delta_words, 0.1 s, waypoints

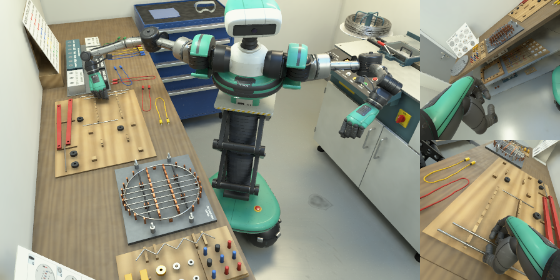R -520 951 1536, 13 96 26, 32 20 -92, 4, tips 18 33 106, 18 61 108, 6 43 74, -10 40 66, -21 39 60. L 516 771 987, -1 100 -1, 86 1 50, 5, tips 18 -32 106, 18 -61 108, 6 -44 74, -10 -41 66, -22 -39 59. Base. Camera 965, 1 63 78, 100 -1 0

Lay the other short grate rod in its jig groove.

R right 1 tipaway 0 open 1t500499500i500500500m500501500r500500500l500500500 L down 1 tipaway 0 open 1t500501500i500501500m500500500r500500500l500500499 B500500500
